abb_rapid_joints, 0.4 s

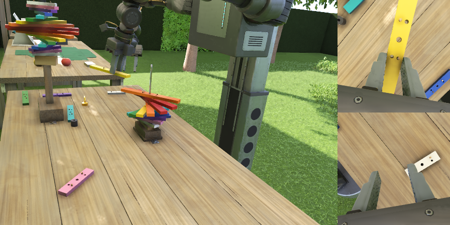R joints 100 68 -123 135 -45 -13 -95, 383 -293 133, 19 38 -91, 89 -45 0, 42. L joints 99 8 -103 95 -64 1 -62, 533 -11 197, 14 -23 -96, -87 -50 -1, 23. Torso joints 777. Base. Camera 817 972 427, -44 -82 -36, -89 44 9
T_ROB_R: MoveAbsJ [99.6,67.8,-122.6,135.2,-44.6,-12.7,-95.3], vmax, fine, tool0;
T_ROB_R: g_MoveTo 42.0;
T_ROB_L: MoveAbsJ [99.2,7.6,-102.6,95.1,-64.3,0.6,-61.9], vmax, fine, tool0;
T_ROB_L: g_MoveTo 23.4;
Set_torso [776.7];
Set_base [0.0,0.0,0.0];

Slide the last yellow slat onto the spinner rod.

T_ROB_R: MoveAbsJ [99.9,67.8,-122.5,135.4,-44.8,-12.6,-94.9], vmax, fine, tool0;
T_ROB_L: MoveAbsJ [110.8,18.3,-99.5,116.5,-69.9,4.0,-34.8], vmax, fine, tool0;
T_ROB_L: g_MoveTo 0.4;
Set_torso [775.2];
